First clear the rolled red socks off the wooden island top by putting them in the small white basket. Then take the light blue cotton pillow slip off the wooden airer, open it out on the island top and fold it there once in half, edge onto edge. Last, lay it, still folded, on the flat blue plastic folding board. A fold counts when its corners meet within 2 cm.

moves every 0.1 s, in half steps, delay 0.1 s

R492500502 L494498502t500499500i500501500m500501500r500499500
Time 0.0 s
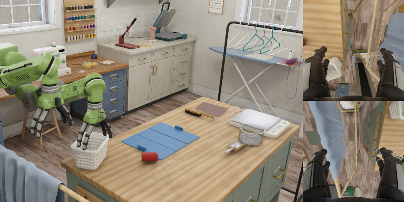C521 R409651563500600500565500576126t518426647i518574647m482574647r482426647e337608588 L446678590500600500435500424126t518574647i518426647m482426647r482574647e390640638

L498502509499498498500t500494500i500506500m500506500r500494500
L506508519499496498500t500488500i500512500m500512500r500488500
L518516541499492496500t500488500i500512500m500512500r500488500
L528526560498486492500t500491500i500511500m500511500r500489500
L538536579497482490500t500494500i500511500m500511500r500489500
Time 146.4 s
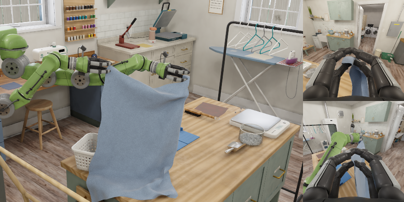C521 R452619656597512520520501402000t518499646i518507648m482506647r482496646e334663629 L547627661592514463462500407000t518500646i518491646m482496648r482506646e414641685

R477574471498506507500e491528497 L484566461504506507500e496530487
R473574466498506507500e473550485 L482564445502508508500e500516492
R470576463498506509500e485528492 L478566433502510508500e497528476
R468572462500506508500e468548484 L476562432504510507500e499514488
R468570463500506508500 L473564431504512507500
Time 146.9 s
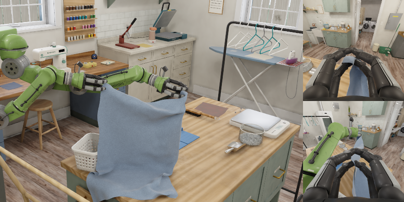C521 R447638648597520514515500401000t518499646i518507648m482506647r482496646e326676625 L544645649588521457456500410000t518500646i518491646m482496648r482506646e412648680

R468566463498508507500 L471556431502512508500
R471562465498508509500 L470556432502512508500
R471558467498506509500e485514492 L470552434504510505500e495528474
R474548470500506506500e476524488 L472544441503510503500e497516484
R478540475499504504500 L478536452501508504500
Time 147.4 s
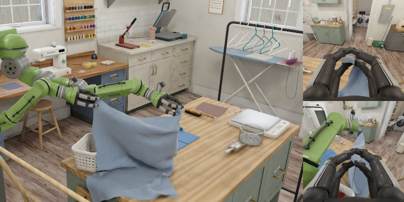C521 R440655639596527509509500400000t518499646i518507648m482505647r482496646e317685621 L538661631582527450448501415000t518500646i518491646m482496648r482506646e410655674

R484526482499504504500 L482520468501506502500
R488518489 L486516481501504502500
L491504492
hold
R496498501
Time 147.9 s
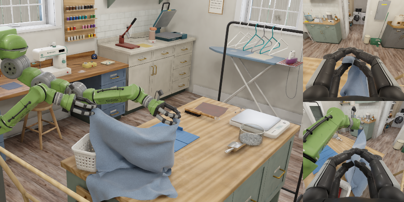C521 R437661635595529506506500400000t518499646i518507648m482505647r482496646e315687620 L535666625579529447444500417000t518500646i518491646m482496648r482506646e409655672

hold
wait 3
L494494500
hold
hold
hold
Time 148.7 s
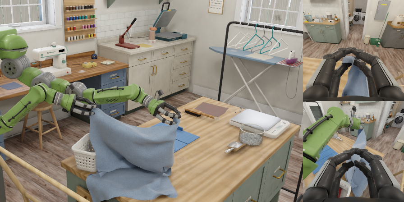C521 R437661635595530506506500400000t518499646i518507648m482505647r482496646e315687620 L535666625579529447444500417000t518500646i518491646m482496648r482506646e409655672

R496500499 L494498500
R496508499 L494506500
R496522499e502522499 L494520500e504522499
R496536499e504538499 L494536500e504540499
R496548499e502548499 L496550499e504548499
R498552501e500550500 L496552499e502544499
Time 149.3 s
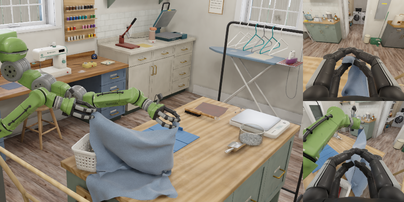C521 R437668635595530506506500400000t518499646i518507648m482505647r482496646e314694620 L535673625579529447444500417000t518500646i518491646m482496648r482506646e409662672

R498550501e502546499 L494546500e502540499
R496540499e502542499 L494540500e502536499
R494534500e504540499 L494534500e504534499
R494538500e504540499 L494536500e504536499
R496542501e504542499 L494540500e502538499
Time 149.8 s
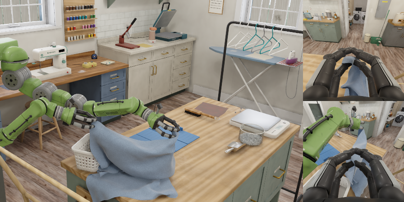C521 R437680635595529506507500400000t518499646i518507648m482505647r482496646e314705620 L535685625579529447444500417000t518500646i518491646m482496648r482506646e409674672

R498542499e504542499 L494540500e502538499
R498536499e504540499 L494538500e502536499
R496526499e506534500 L496524499e504532499
hold
R496500501 L494498500
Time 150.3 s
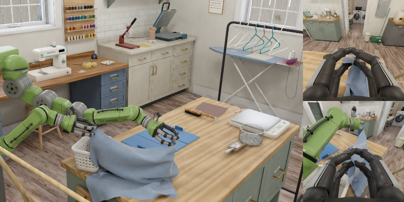C521 R437689635595530506506500400000t518499646i518507648m482505647r482496646e315715620 L536694625580529447444500417000t518500646i518491646m482496648r482506646e410684672

hold
hold
hold
hold
hold
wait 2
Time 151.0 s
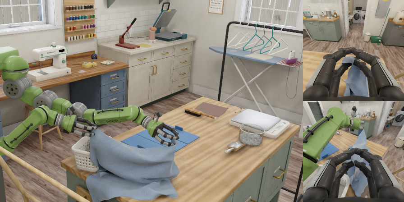C521 R437688635595530506506500400000t518499646i518507648m482505647r482496646e315714620 L535693625579529447444500417000t518500646i518491646m482496648r482506646e409683672

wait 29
R498506501 L493504506501500502500
R502516501501500502500 L495514512503498503500
R510534505501500504500 L495532524504496505500
R515546510500498506500 L496546537505494509500
R522554517500496506500 L497558553505492511500
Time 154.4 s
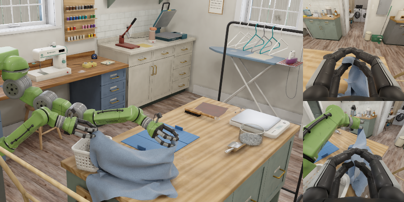C521 R439693636595531506507500400000t518499646i518507648m482505647r482496646e315715621 L535699628579533449446500416000t518500646i518491646m482496648r482506646e409685674

R526550524500496506500 L496558564505490511500
R526542530500496506500 L497556574505488511500
R527532534500496506500 L499548582505486509500
R526524538500496506500 L498546584505486509500
R526522540500494506500 L496546587505484509500
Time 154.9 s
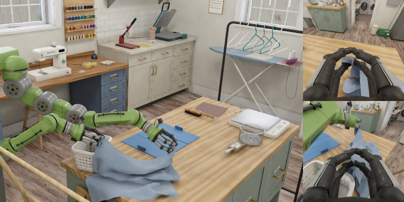C521 R447705643592537509510500401000t518499646i518507648m482505647r482496646e320713623 L536714647581542459455500411000t518500646i518491646m482496648r482506646e408690681

R527516542499494504500 L495540589505482509500
R525516543499494504500 L492540592505482509500
R524512545499494504500 L489536591503482510500
R522510546499494504500 L485536590503482510500
R522508546501494504500 L485536590503480510500
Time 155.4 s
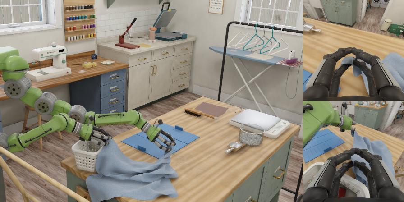C521 R455710654590542513515500401000t518499646i518507648m482506647r482496646e327706628 L535725670582550472468499405000t518500646i518491646m482496648r482506646e406694688

R520508546501494504500 L485536590503480510500
R520508546501494502500 L484532588503482510500
R521508544499494502500 L484532588503482510500
R518506541499494502500 L485530577502482508500
R514504533501494502500 L486524567502484508500
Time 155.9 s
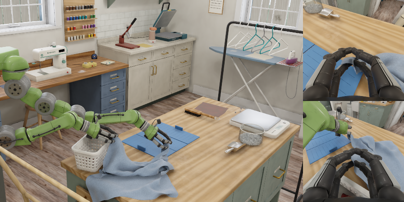C521 R461713666588545518520500402000t518499646i518507648m482506647r482496646e334698633 L533735694580558487484499401000t518500646i518491646m482496648r482506646e405696695

R507504523 L489516547502490506500
R503500512500498500500 L491506528503494503500
R499498504 L493500510
L492498502500498500500
hold
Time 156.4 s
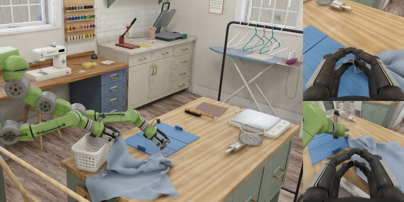C521 R464714671587545520522500402000t518499646i518507648m482506647r482496646e336695635 L532739703579561493490500400000t518500646i518491646m482496648r482506646e405695697

hold
R496498501
hold
hold
L498496501
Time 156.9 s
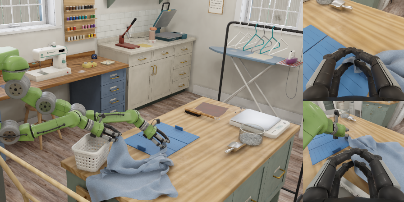C521 R464714671587545520522500402000t518499646i518507648m482506647r482496646e336695635 L531739703579561492491500400000t518500646i518491646m482496648r482506646e405695697

hold
hold
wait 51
Rt500532477i500454462m500456464r500542466 Lt500471478i500543467m500545461r500458466
Rt500517487i500469478m500471479r500527481 Lt500485489i500529481m500530478r500473481
Rt500488498i500501495m500503496r500495497 Lt500513499i500498497m500497495r500504497
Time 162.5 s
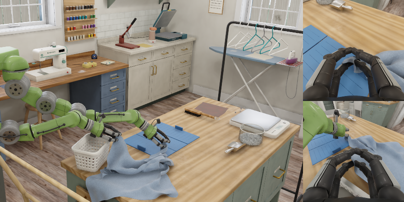C521 R464714671587545520522500402000t518498647i518507648m482506647r482496646e336695635 L532739703579561492491500400000t518501646i518492646m482496648r482506646e405694697

Rt500474500i500524499m500525499r500473501 Lt501526501i500477500m500473499r500525500
Ri500527500m500528499r500468501 Li500474501m500470499r500528501
Rt500478502i500524502m500526501r500471502 Lt500522502m500472501r500526502
Rm500512500r500488500 Lm500488500r500511501
Rt500494500m500503500r500498500 Lm500498500r500502500
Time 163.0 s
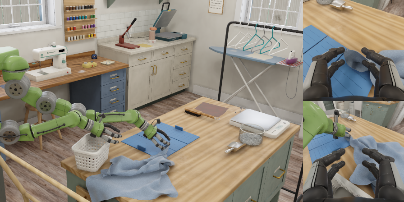C521 R464714671587545520522500402047t518469647i518532646m482534646r482465646e336695635 L532739703579561493491500400047t518531647i518468646m482465646r482534646e405694697

Rm500499500
hold
hold
hold
hold
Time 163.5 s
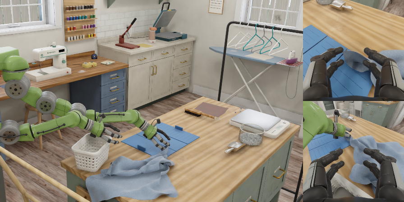C521 R464714671587545520522500402050t518467647i518533646m482534646r482467646e336695635 L532739703579561493491500400050t518533647i518467646m482467646r482533646e405694697

hold
R495496497t500499500i500501500r500499500 L493496498
R490488493t500494500i500507500m500506500r500494500 L491490498t500506499i500494500m500494500r500506500
R483478484t500488500i500512500m500512500r500488500 L487482498
R472460469i500511500 L482468495
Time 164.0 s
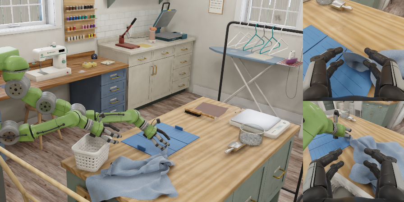C521 R462712670587545520522500402060t518461647i518538646m482538646r482462646e335697634 L531738703579561493491500400058t518537646i518464646m482463646r482537646e404696697

R460444456 L477456492501500502500t500502500
R449428446501502498500m500503500 L468452484500496506500
R441418442502504493500 L461454474499492511500
R437416443501506489500i500501500 L455466461499488517500
R436418446502508487500 L452474451498484521500
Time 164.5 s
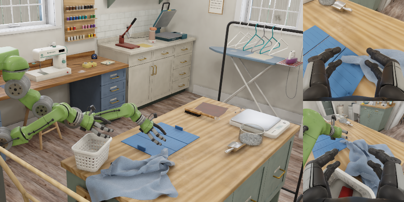C521 R450694657589541518520500402074t518455647i518545646m482545646r482455646e327704628 L523728698575566496496499400062t518539646i518461646m482461646r482539646e400701693

R437420450502508485500 L449484448497480526500
R440418451502508485500e483508491 L448492444498478530500e510490462
R443410454502510485500 L451498441498478530500
R446404458502508487500 L455504438498478530500
R454406465503506489500 L460506443497480526500
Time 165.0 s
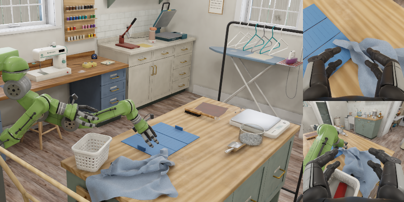C521 R435672645595529512513500401074t518455647i518545646m482545646r482455646e320707624 L511727684557582507514499401062t518539646i518461646m482461646r482539646e401699684

R464418471502506491500 L466508449499484523500
R475440480 L477508463499490517500
R483460486499502496500 L484506475499494511500
R490480495 L490502488499496504500
hold
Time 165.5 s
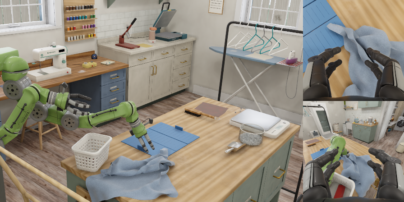C521 R430659640597524510510500401074t518455647i518545646m482545646r482455646e321703623 L505729676546588511524500403062t518539646i518461646m482461646r482539646e402695678

hold
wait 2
R498498499
R497498497 L498500499
hold
hold
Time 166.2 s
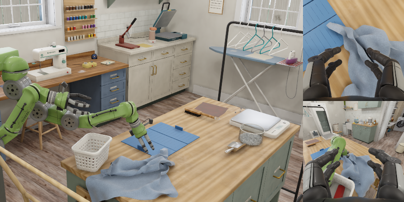C521 R430659640597524510510500401074t518455647i518545646m482545646r482455646e321703623 L505730676545588511524500403062t518539646i518461646m482461646r482539646e402695678

L496496501500500500500
hold
L496500501t500497500i500502500m500502500r500497500
L488518503498504507500t500495500i500507500m500507500r500493500
L481540506498508513500t500498500i500502500m500502500r500498500
L478556509496510516500t500495499i500508499m500508499r500492499
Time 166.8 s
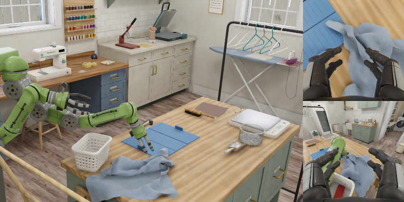C521 R430659640597524510510500401074t518455647i518545646m482545646r482455646e321703623 L504734676542591509521500402054t518536646i518465646m482465646r482535646e403695679

L478562511496508516500t500501500i500498500m500498500r500502500
L488552508497506509500
L499540502i500496501m500496501
L504526501500500500500
L502520501
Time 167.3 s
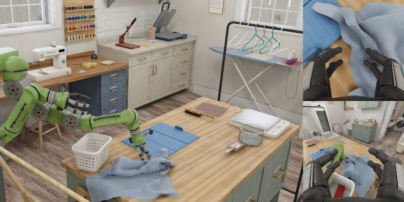C521 R430659640597524510510500401074t518455647i518545646m482545646r482455646e321703623 L502747678535594506517500401057t518536646i518464646m482463647r482536646e403696681

L500510500
hold
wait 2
L498498499
L498500499
hold
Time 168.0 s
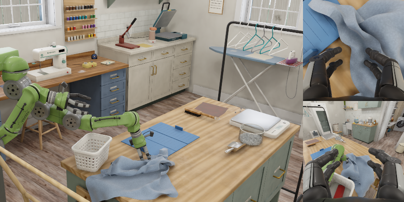C521 R430659640597524510510500401074t518455647i518545646m482545646r482455646e321703623 L503749678535594506517500401057t518536646i518463647m482463647r482536646e404696681

L496500501
hold
hold
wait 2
L496500499
L496502499
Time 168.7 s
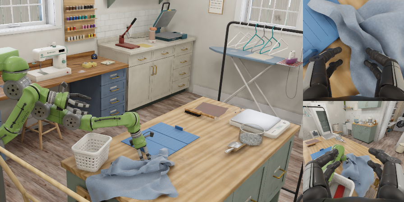C521 R430659640597524510510500401074t518455647i518545646m482545646r482455646e321703623 L503749678535594506517500401057t518536646i518463647m482463647r482537646e404696681

L496502499
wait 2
Lt500495500i500505500m500505500r500495500
hold
Li500505500
Lt500495500i500505500m500505500r500495500
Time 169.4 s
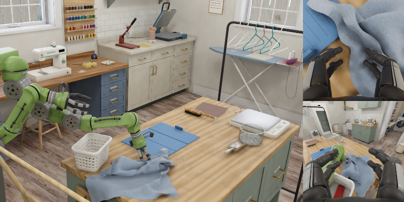C521 R430659640597524510510500401074t518455647i518545646m482545646r482455646e321703623 L503750678535594506517500401049t518532646i518467647m482466647r482534646e404696681

Lt500495500i500505500m500505500r500495500
Li500505500m500505500
Lt500495500i500505500m500505500r500495500
Lt500495500i500505500m500505500r500495500
Li500505500m500505500
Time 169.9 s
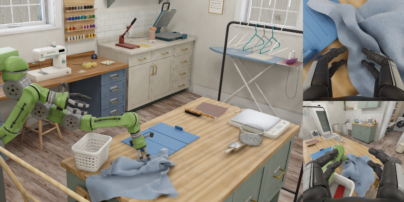C521 R430659640597524510510500401074t518455647i518545646m482545646r482455646e321703623 L503750678535594506517500401036t518526646i518474647m482471647r482528646e404696681

Lt500496500i500505500m500505500r500495500
Lt500496500i500505500m500505500r500495500
Lt500496500i500505500m500505500
Lt500496500i500505500m500506500r500495500
Lt500496500i500505500m500506500r500495500
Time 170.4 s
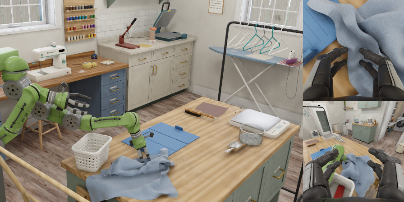C521 R430659640597524510510500401074t518455647i518545646m482545646r482455646e321703623 L503750678535594506517500401022t518519646i518481647m482476647r482522646e404696681

Lt500496500i500505500m500506500
Lt500496500i500505500m500506500r500495500
Lt500496500i500505500m500506500r500495500
Lt500496500i500505500m500506500r500495500
Lt500496500i500505500m500506499r500495500
